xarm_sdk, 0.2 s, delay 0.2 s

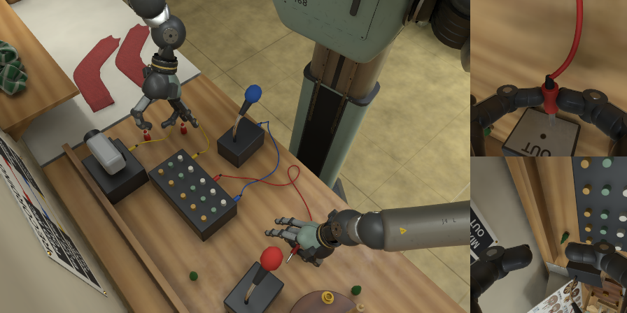R 439 -235 272, 53 15 -83, -83 28 -48, 27, tips 0 -23 129, 23 100 131, 0 21 131, -23 103 129. L 400 185 51, 15 -36 -92, 7 93 -35, 8, tips 0 15 128, 23 -78 145, 0 -10 130, -23 -77 145. Base. Camera 737 265 1004, -41 -34 -85, -63 78 -1
right.set_servo_cartesian([439.3, -235.1, 272.1, -150.0, 16.0, -99.5])
right.set_gripper_position(179)
right.move_thumb(0.0, -22.9, 128.8)
right.move_index(23.0, 100.2, 131.4)
right.move_middle(0.0, 21.3, 130.6)
right.move_ring(-23.0, 102.5, 129.2)
left.set_servo_cartesian([399.8, 185.0, 50.9, -159.0, 9.5, 179.3])
left.set_gripper_position(52)
left.move_thumb(0.0, 14.9, 128.4)
left.move_index(23.0, -78.2, 144.9)
left.move_middle(0.0, -10.5, 130.1)
left.move_ring(-23.0, -77.3, 145.1)
base.move(0.0, 0.0, 0.0)

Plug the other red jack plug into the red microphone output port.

right.set_servo_cartesian([439.6, -235.4, 271.9, -150.0, 16.0, -99.5])
right.set_gripper_position(180)
right.move_thumb(0.0, -23.2, 128.8)
right.move_index(23.0, 102.7, 129.0)
right.move_middle(0.0, 21.4, 130.6)
right.move_ring(-23.0, 103.1, 128.6)
left.set_servo_cartesian([433.6, 174.3, 39.9, -157.0, 9.7, 174.3])
left.set_gripper_position(0)
left.move_thumb(0.0, 7.9, 123.4)
left.move_index(23.0, -78.3, 144.8)
left.move_middle(0.0, 0.5, 124.1)
left.move_ring(-23.0, -77.7, 145.0)
base.move(-0.1, 0.0, 0.0)
